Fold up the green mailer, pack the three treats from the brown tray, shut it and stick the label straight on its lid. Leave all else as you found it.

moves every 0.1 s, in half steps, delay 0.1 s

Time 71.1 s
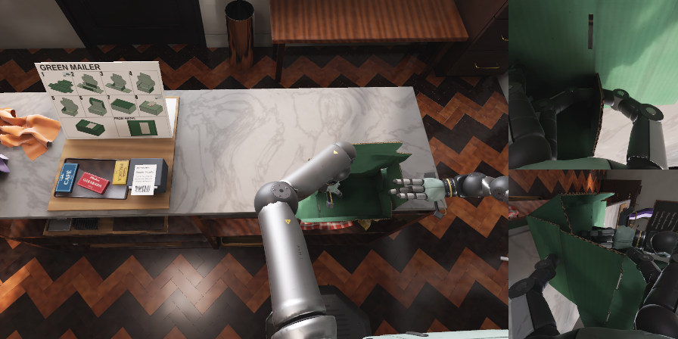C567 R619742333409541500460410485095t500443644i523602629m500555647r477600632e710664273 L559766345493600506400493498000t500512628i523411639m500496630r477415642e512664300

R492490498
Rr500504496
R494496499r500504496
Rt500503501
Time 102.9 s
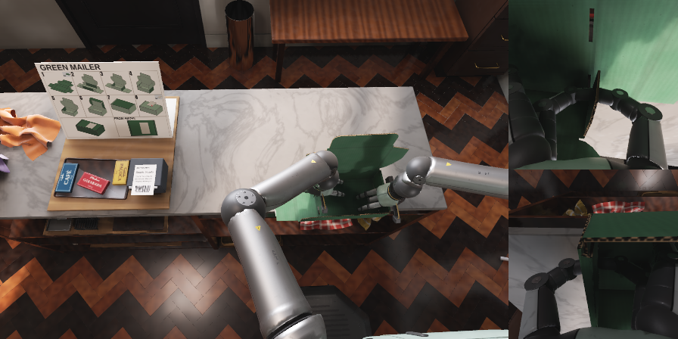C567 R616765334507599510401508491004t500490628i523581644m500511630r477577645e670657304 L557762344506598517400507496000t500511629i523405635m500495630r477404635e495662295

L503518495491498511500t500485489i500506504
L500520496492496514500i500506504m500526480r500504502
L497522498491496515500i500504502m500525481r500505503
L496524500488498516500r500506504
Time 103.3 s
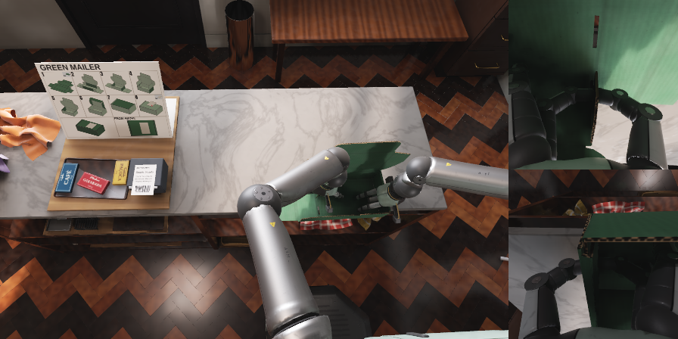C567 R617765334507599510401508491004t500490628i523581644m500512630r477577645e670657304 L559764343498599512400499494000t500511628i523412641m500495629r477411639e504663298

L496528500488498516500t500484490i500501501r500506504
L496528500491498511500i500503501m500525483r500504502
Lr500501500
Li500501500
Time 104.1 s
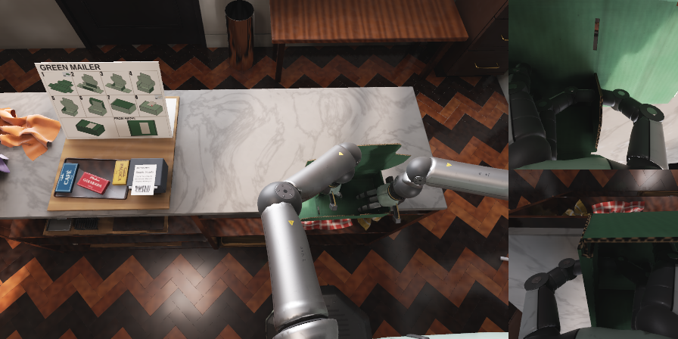C567 R616765334506599511401507491004t500490628i523581644m500511630r477577645e671657304 L559765343489599505401490494000t500512627i523415642m500496627r477418643e514663300

R499506495495500536500e573506467 Li500506503r500504501
R498502496496500537500
R495510497498500520500
R493518500500502496500
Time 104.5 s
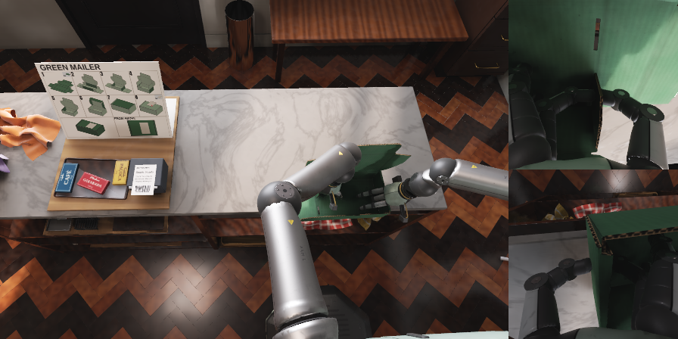C567 R616765334481598508402482492004t500490627i523578645m500512631r477577645e686658297 L559765343489599505401490493000t500512627i523416642m500496627r477421644e513663300

R493520500499502486500t500514492i500499500
R493522500499500486500
R493526500499500486500
R494530499499502486500
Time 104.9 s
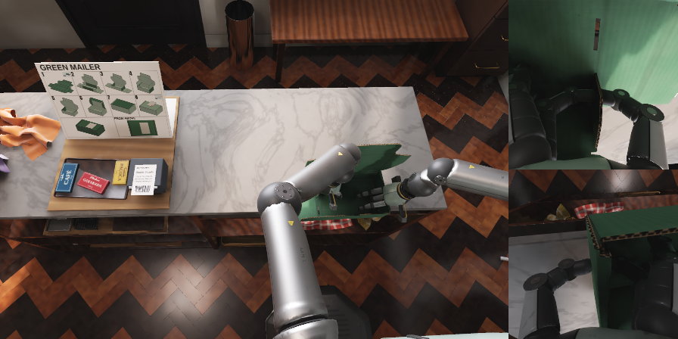C567 R616766334489599508401489493005t500490626i523577645m500512629r477577645e680658300 L559765343490599505401490493000t500512627i523416642m500496627r477422644e514663300

R494532499498502485500m500475484
R497534498497500486500
R497530498498500492500
hold
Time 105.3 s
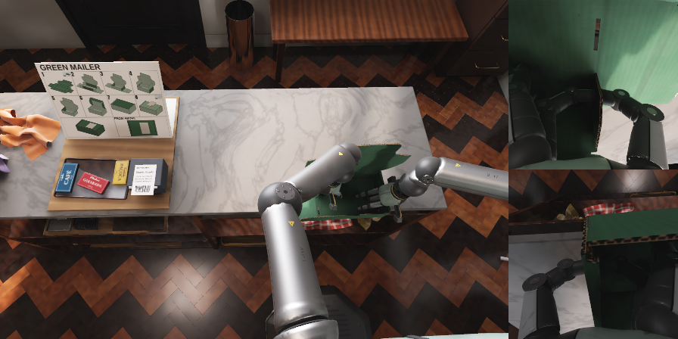C567 R616767334497600507400498494005t500489626i523578645m500511627r477577645e675658302 L559765343490599505401490493000t500512627i523416642m500496627r477422644e514663300

hold
L496514495
L499504495t500487493i500504502m500519489
L497498493501506494500t500496497i500501500m500507496r500500501
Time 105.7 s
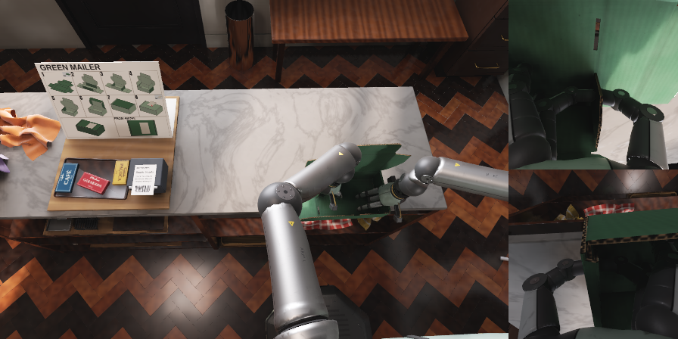C567 R616767334497600507400498494005t500489626i523579644m500511627r477577645e675659302 L559765343489599505401490493000t500512627i523417642m500496628r477422644e514663300

L496494495505514484500t500500499i500498499m500501499r500499500
L493488496508516479500t500501499m500500499
L496482495510516476500t500501499m500499499
L513472498518526462500t500501499
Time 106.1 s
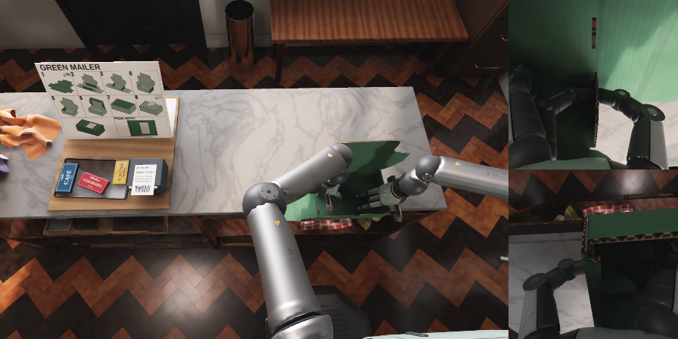C567 R616767335496600506400496493004t500489627i523579644m500511628r477577645e676659301 L559763343502599510400502502001t500513628i523416642m500495629r477422645e499662297

L532464501529536452500t500504500i500498499m500496499r500497498e392500451
L537470497530532457500t500508500i500493496m500489500r500490495
L541480494526522464500t500513500i500488492m500483500r500484491
L539490500522510471500t500517500i500487491m500480500r500484490
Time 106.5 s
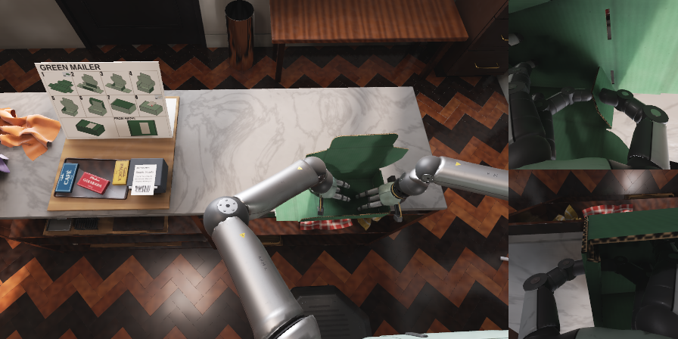C567 R616767335496600506400496493004t500489627i523579644m500511628r477577645e676659301 L565757342532592523407526524009t500518628i523414641m500490629r477419643e483662289

L535496512517502475500t500519499i500489492m500485501r500488492
L531498523511492478500t500521504i500492494m500489502r500490493
L526500530504486477500t500520506m500493503
L523500532500484477500t500516507i500498498r500496497
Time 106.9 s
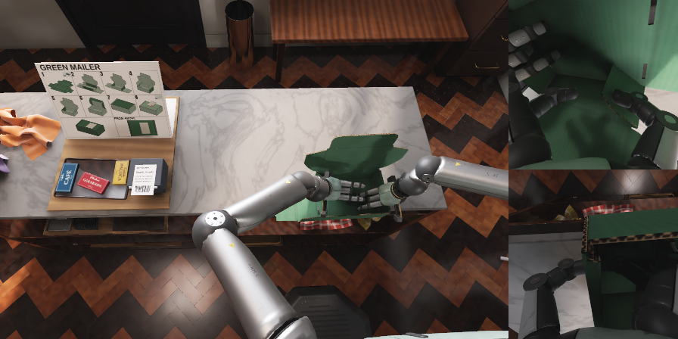C567 R616767335496600506400496493004t500489627i523579644m500511628r477577645e676659301 L573755345549581533413540530046t500536628i523399631m500472630r477402633e478668284

L515498530498484480500t500509505
L507498520498490487500t500503504r500499499
Lt500498502i500498498
R498526496 Lt500495501i500497497
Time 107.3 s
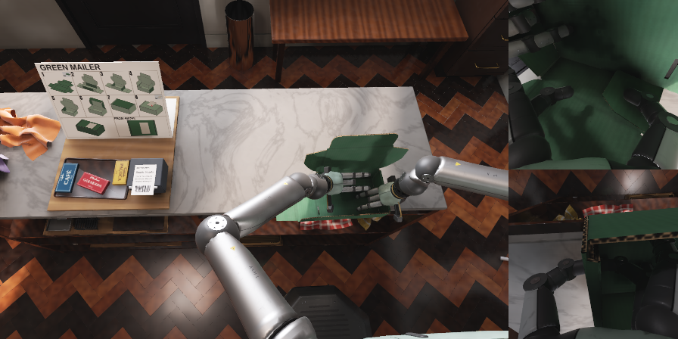C567 R616767335496600506400496493004t500489627i523579644m500511628r477577645e676659302 L577754350555574538417551521065t500550635i523400631m500468632r477398629e479672283

Lt500492499
Lt500491498r500498498
L496500495501502503500t500491498
L481490470501516514500t500492498
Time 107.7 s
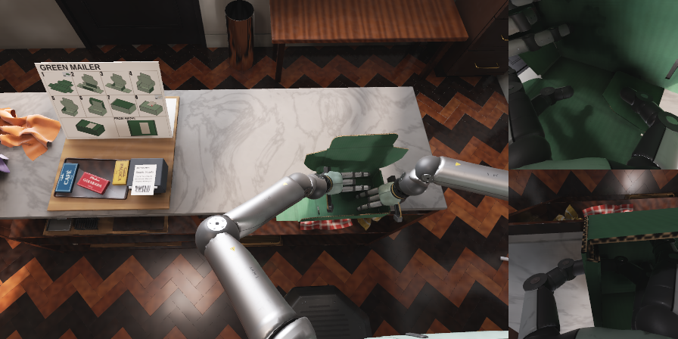C567 R616767335496600506400497493004t500489627i523579644m500511628r477577645e676659302 L577754351556574538417552521059t500544636i523400631m500468632r477399631e479672283

L462476440501534529500t500494499e475446506
L452452425506558541500t500495499e472420511
L449436418510574546500t500501503m500496504e479408515
L450456416510570538500t500505506m500495506e480426507
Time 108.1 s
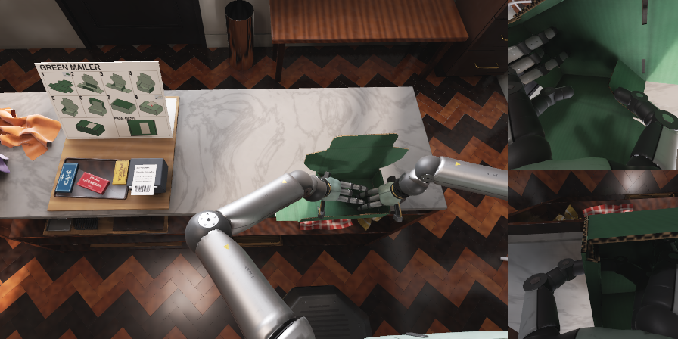C567 R616767335496600506400497493004t500489627i523579644m500511628r477577645e676658302 L570749339549583527417534544051t500536634i523400631m500467632r477399631e474662283

L452486417507562527500t500504505
L453500418507558520500t500502502
L456500425507556520500t500499498
L460502427505556519500
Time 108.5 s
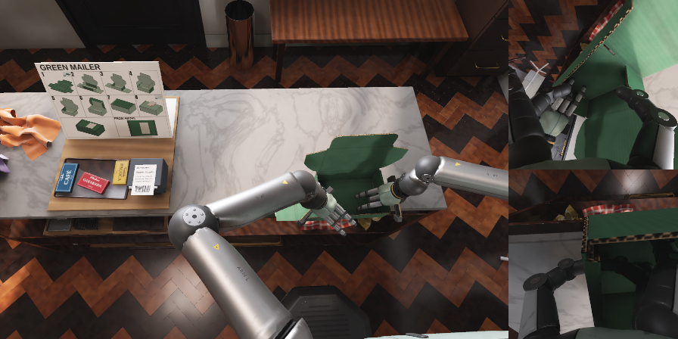C567 R616767335496600506400497493004t500489627i523579644m500511628r477577645e676659302 L559743321539591513443513581060t500540638i523400631m500462638r477399631e468651282

L462504428505556519500t500499498
L460506427508556519500t500500499
L461512432506550517500
L474536459503532511500e502502501
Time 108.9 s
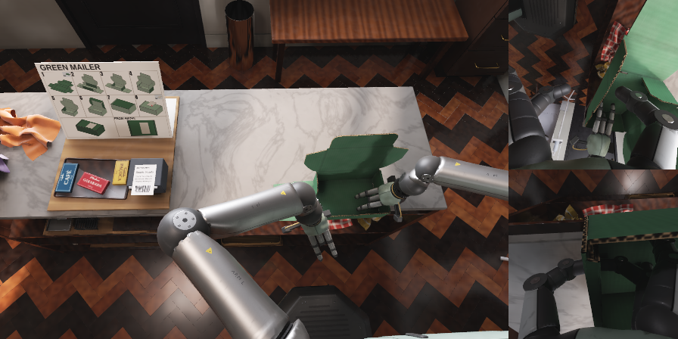C567 R616767335496600506400497493004t500489627i523579644m500511628r477577645e676659302 L550744304529596504480502598059t500539637i523400631m500462638r477399631e465647279

L490556489
L496542502
L498514503
L499502502
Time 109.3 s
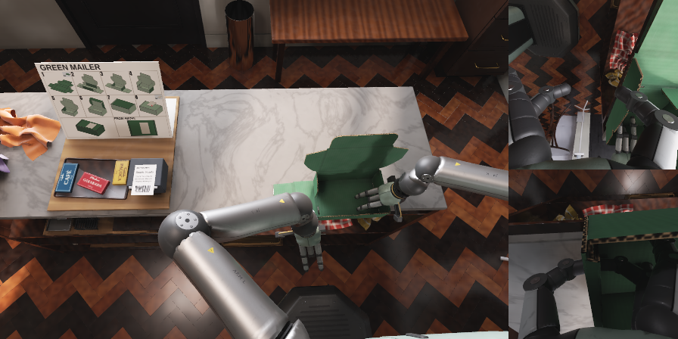C567 R616767335496600506400497493004t500489627i523579644m500511628r477577645e676659302 L547752299524597501494500600059t500539637i523400631m500462638r477399631e466649279

hold
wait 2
L502500501
hold
hold
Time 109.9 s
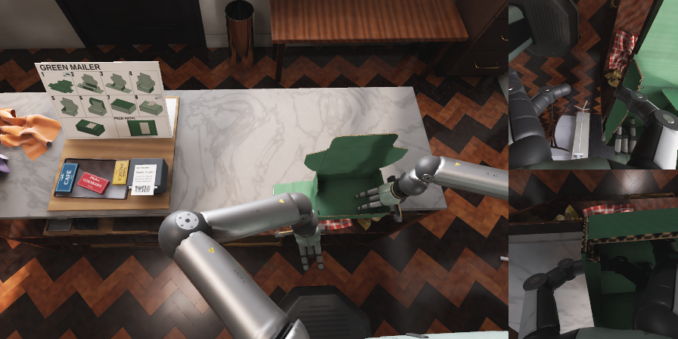C567 R616767335496600506400497493004t500489627i523579644m500511628r477577645e676659302 L547753299524597502494500600059t500539637i523400631m500462638r477399631e466649279

hold
L502532501
L503560502
L504548512
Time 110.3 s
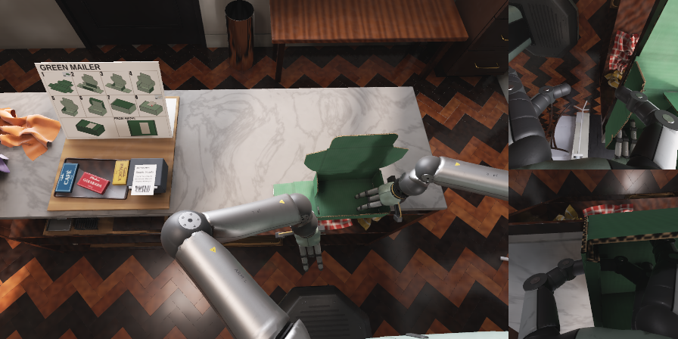C567 R616767335496600506400497493004t500489627i523579644m500511628r477577645e676659302 L547757299524597501494500600059t500539637i523400631m500462638r477399631e466651280

L505518526
L505500543
L505494554
L512492558
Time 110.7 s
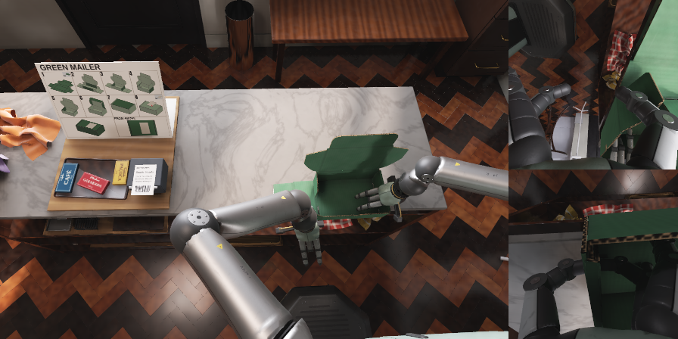C567 R616767335496600506400497493004t500489627i523579644m500511628r477577645e676659302 L548761306524597502494500600059t500539637i523400631m500462638r477399631e470655282

L523492551
L537494543
L550496533t500501500e551500535
L559498519e554502535
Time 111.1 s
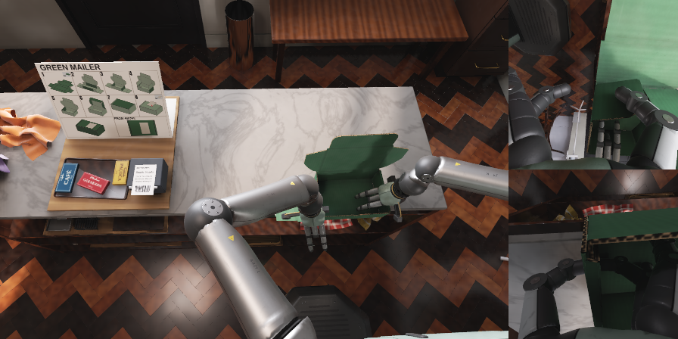C567 R616767335496600506400497493004t500489627i523579644m500511628r477577645e676659302 L554760316524597501494500600059t500539637i523400631m500462638r477399631e476654287

L561500504
L556502489
L549504480
L537504473
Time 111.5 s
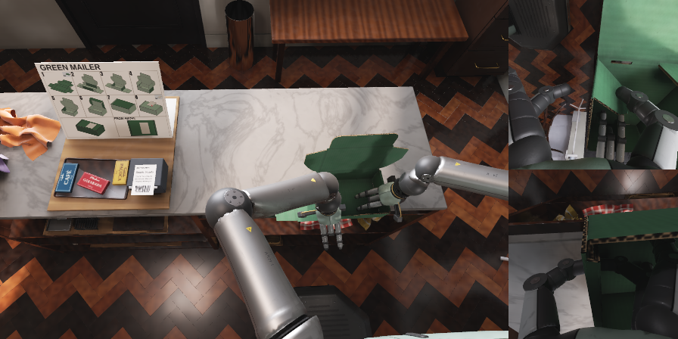C567 R616767335496600506400497493004t500489627i523579644m500511628r477577645e676659302 L568760316524597502494500600060t500540637i523400631m500462638r477399631e488656294

L526500472
L514500480
hold
Lt500499500
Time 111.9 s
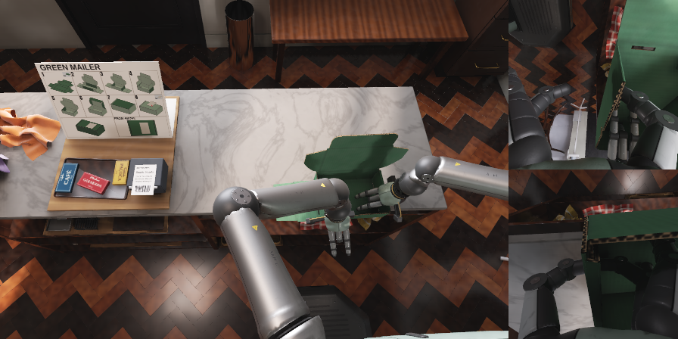C567 R616767335496600506400497493004t500489627i523579644m500511628r477577645e676659302 L572760312524597502494500600060t500540637i523400631m500462638r477399631e490657294

L498500499
hold
L495498504
L473480526t500498500
L447456545499500497500
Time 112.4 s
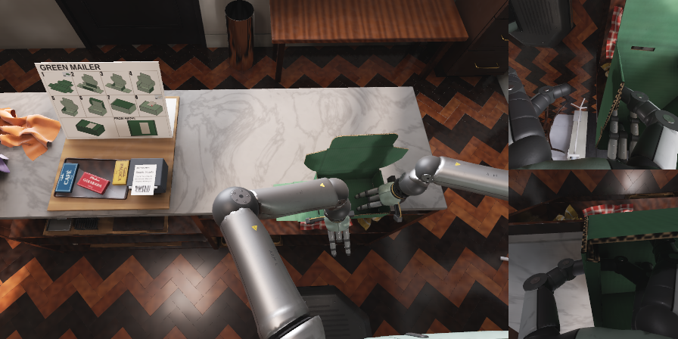C567 R616767335496600506400497493004t500489627i523579644m500511628r477577645e676659302 L571759312524597501494500600060t500540637i523400631m500462638r477399631e490657294

L433434530500500484500
L431428503501500471500t500501502m500498503
L431458506502500454500t500504506m500495507e383494407
L439496524503500444500t500507508m500492508e407516407
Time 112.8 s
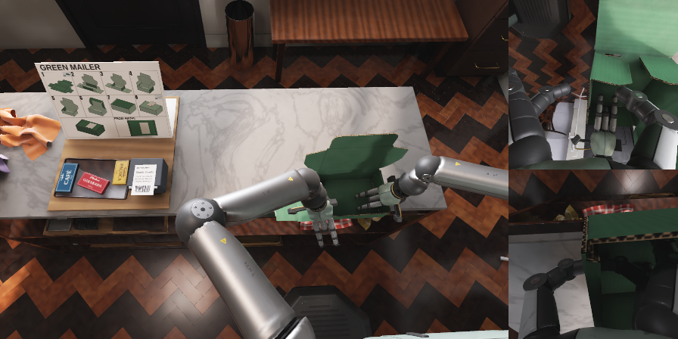C567 R616767335496600506400497493004t500489627i523579644m500511628r477577645e676659302 L558746317539592502494500600061t500540638i523400631m500461639r477399631e473650285

L439514536504500439500t500510506m500490506e432534415
L442516538504500439500t500502501m500502500e459542436
L458524543504500442500t500501501m500501501
L477532547504500446500t500502501m500499501
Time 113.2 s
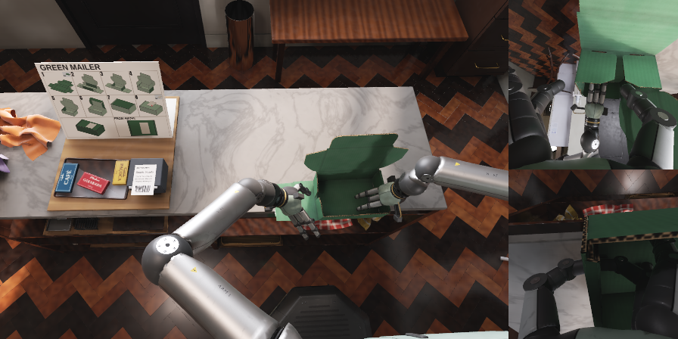C567 R616767335496600506400497493004t500489627i523579644m500511628r477577645e676659301 L546747325575566504494501600075t500548644i523400631m500455645r477399631e457656268

L486538547505500449500t500506501m500492501
L487538541504498454500t500510501m500490501
L491524523501498471500t500511500m500489500
L498508508t500512500m500488500
